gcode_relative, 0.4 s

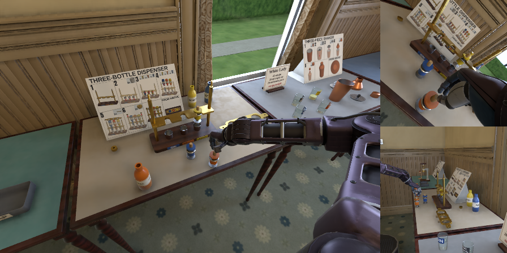R 473 -288 107, 0 0 -100, 100 4 0, 5, tips 11 34 104, 18 49 105, 3 54 106, -8 34 56, -18 33 50. Base. Head -23 43. Camera 127 -35 617, 67 -28 -68, -39 -92 0

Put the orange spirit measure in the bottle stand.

G91 G1 X-0.1 Y0.3 Z-6.5 A0.0 B0.0 C0.0 S31.1
M100 (thumb) 0.0 -4.0 0.0
M100 (index) 0.0 4.0 0.0
M100 (middle) 1.0 4.0 0.0
